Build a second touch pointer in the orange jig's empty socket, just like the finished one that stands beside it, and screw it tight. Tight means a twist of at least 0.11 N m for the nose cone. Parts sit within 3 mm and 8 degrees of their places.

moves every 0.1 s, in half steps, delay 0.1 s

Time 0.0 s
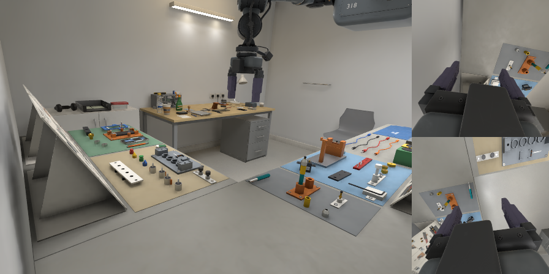C516 R530521439500600500437500578094e545422504 L616529347500600500437500578094e672485416

hold
B502498499
B508493496
B515486491
B523478486
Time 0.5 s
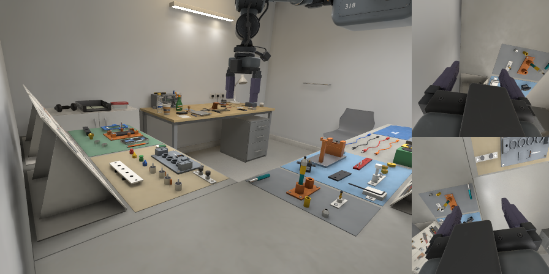C516 R526521441500600500438500579094e541422506 L610529347500600500438500579094e667485416

B530471482
B536466479
B540461477
B544458475
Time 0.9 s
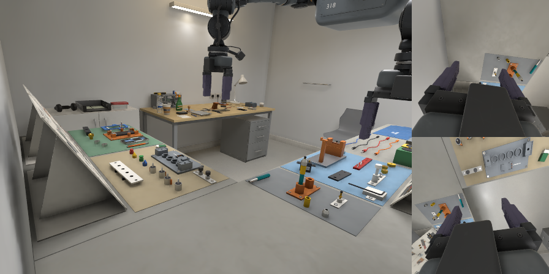C516 R501521452500600500443500582094e521422516 L579529353500600500443500582094e640485418

B546455473
B548454471
B548453471
B547454472
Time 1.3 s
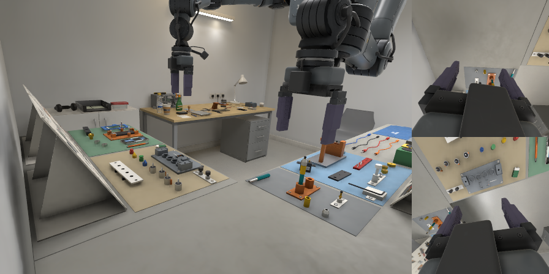C516 R469521469500600500451500587094e494422532 L538529365500600500451500587094e605485424

B544457474
B540461476
B536465479
B531471482
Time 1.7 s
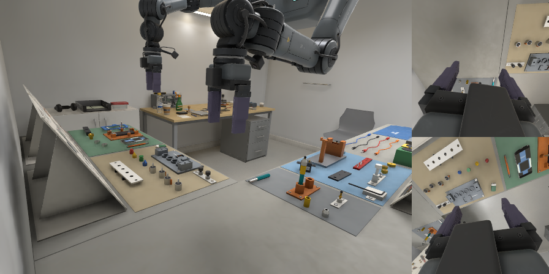C516 R442520487500600500457500590094e472422547 L503529378500600500457500590094e574485432

B525477486
B517483490
B510490494
hold
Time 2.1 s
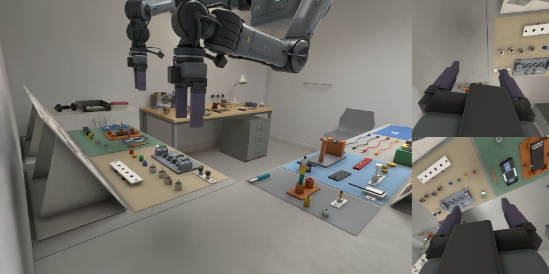C516 R430520496500600500460500592094e462422555 L488529384500600500460500592094e561485436

hold
hold
hold
hold
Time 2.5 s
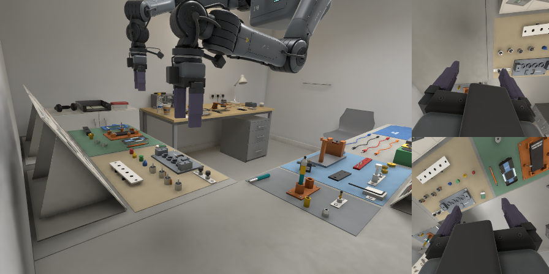C516 R431521495500600500460500592094e462422555 L488529384500600500460500592094e561485436

hold
L508506507
L519514515500498500492
L536528527500496500500
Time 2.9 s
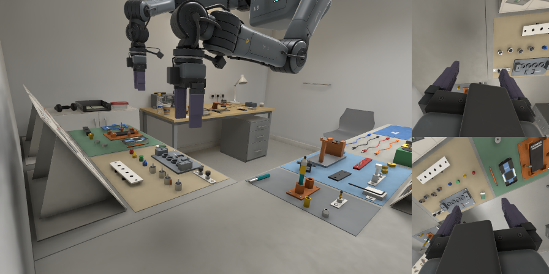C516 R430521495500600500460500592094e462422555 L490530386500600500460500591094e563486437

L550536538500494500484
L565546551500492500500
L573552558500492500486
L578554560500494500500
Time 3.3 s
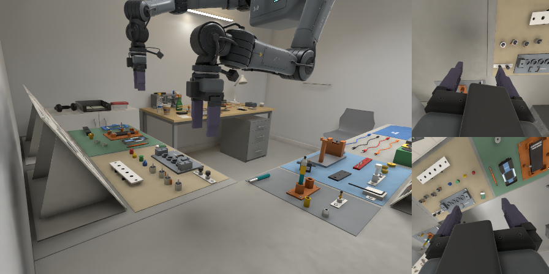C516 R430521496500600500460500592094e462422555 L503540396500600500455500589070e577492448

L577554558500494500492
L576552559500494500500
L573550562502492499492
L572550560503492496500
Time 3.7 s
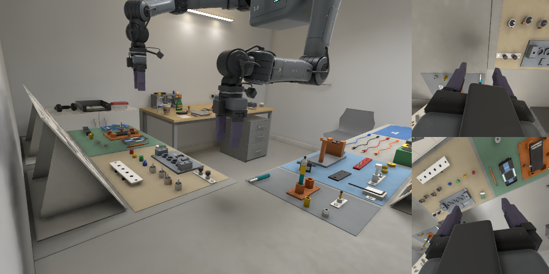C516 R430521496500600500460500592094e462422555 L520551409500600500450500587054e595494459

L574554560504492494492
L578554560511494481500
L584552561520494468494
L578546560528494457500
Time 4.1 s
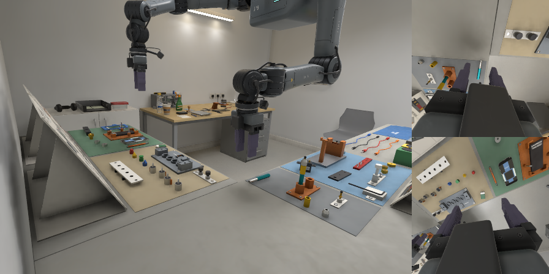C516 R430521496500600500460500592094e462422555 L537563423514599508446500584040e605493465

L571538554531494454500
L542520531521496470500e466502503
L513506509e475502508
L503500501e479500508
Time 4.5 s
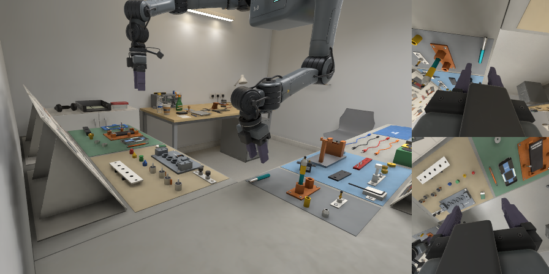C516 R430521495500600500460500592094e462422555 L547568430534591523443500582040e599494466

Le481500507
hold
L504510503505500493503e474502497
L515534517518498473500e448504472
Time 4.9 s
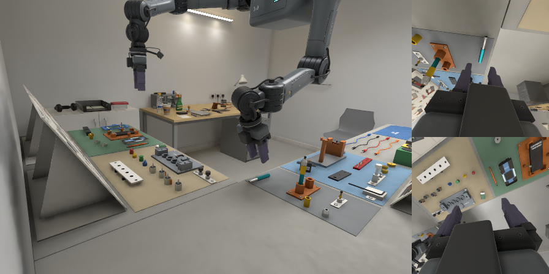C516 R431521496500600500460500592094e462422555 L548569430536590525443500582040e595494467

L520550526527498460500
L517540516526498463497
L510522506519500475500
L503510501510500488500
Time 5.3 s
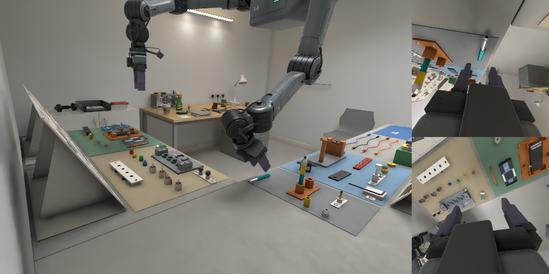C516 R430521495500600500460500592094e462422555 L551577434557572540443500582043e583494456

L501506502503500496500
hold
hold
hold
hold
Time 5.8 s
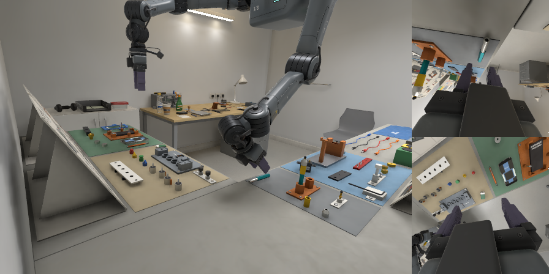C516 R430521496500600500460500592094e462422555 L551578434558571541443500582038e582494454

L499508498
L500516496
L500528496
L501538497
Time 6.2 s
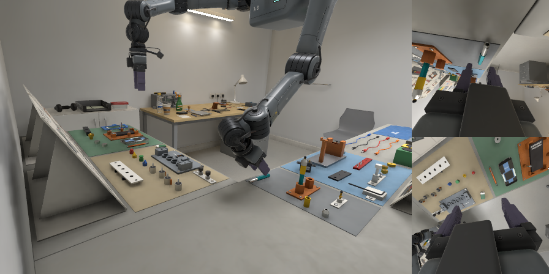C516 R430521495500600500460500592094e462422555 L551582434558571541442500582038e581493451

L499532498
L499520498
L500510500
L500504500
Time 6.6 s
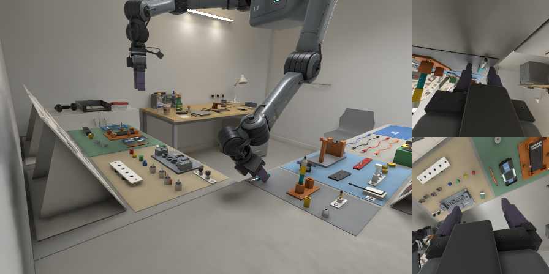C516 R430521496500600500460500592094e462422555 L551587433558570541443500582038e578493447

hold
L500502500498502501462
hold
L500502500500500500500
hold
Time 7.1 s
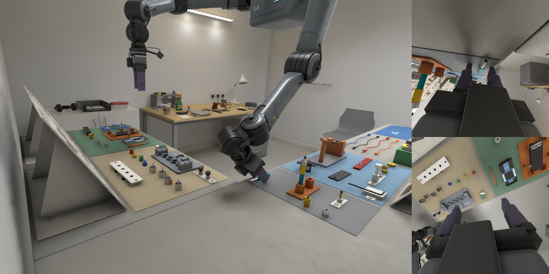C516 R430521496500600500460500592094e462422555 L551587433558571540443500582038e579493447

hold
hold
hold
hold
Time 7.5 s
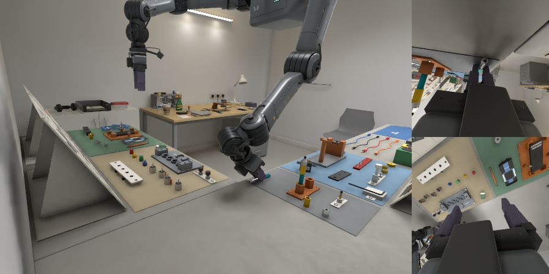C516 R430521496500600500460500592094e462422555 L551587433558571540443500582012e578493447

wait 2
L501492502
L501482502
L499466503
L500456500
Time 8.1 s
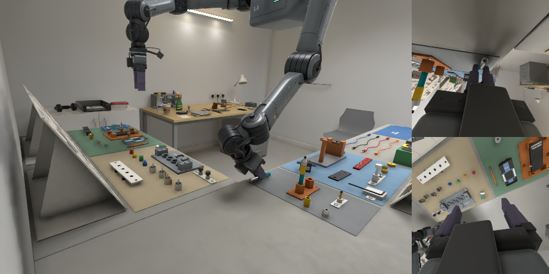C516 R430521496500600500460500592094e462422555 L551584433558571540443500582012e580493450

L502462499e503500525
L502476499e495498513
L500488500
hold
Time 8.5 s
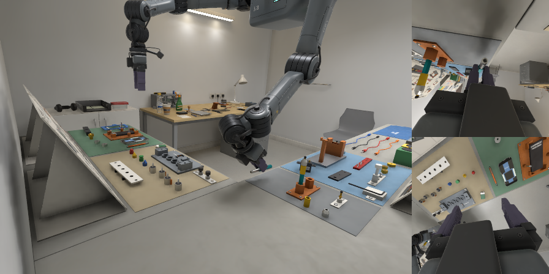C516 R430521495500600500460500592094e462422555 L551577433558571540443500582012e581493454

hold
hold
L505498497495500507500
L513498496488498517500
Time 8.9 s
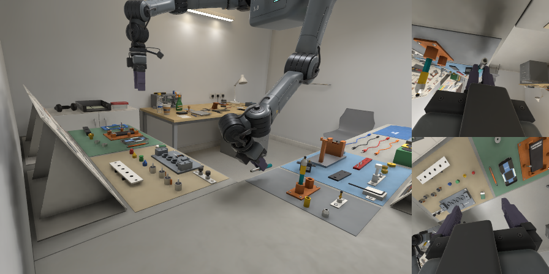C516 R430520495500600500460500592094e462422555 L552577433557572539443500582012e582494456

L530498494481498529500
L544494490473498540500
L556488483467496545500
L563484478464496549500
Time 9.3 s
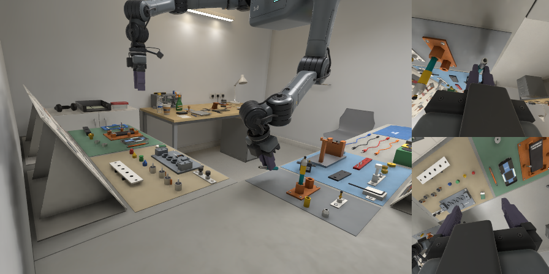C516 R430521496500600500460500592094e462422555 L560575431533591524441500581012e604493469

L562480476464498549500
L560478477464498549500
L557476481466498548500
L556474483467498550500
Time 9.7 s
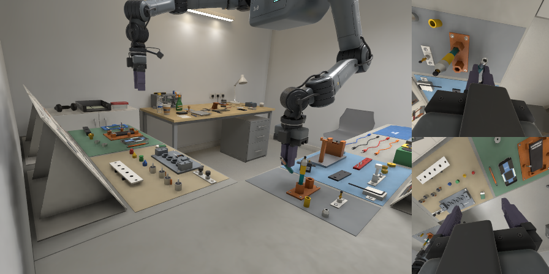C516 R430521495500600500460500592094e462422555 L574570426498600497439501580012e644477466

L555474484465498551500
L557474481460496551500
L551480477459496549500
L543488479460496546500
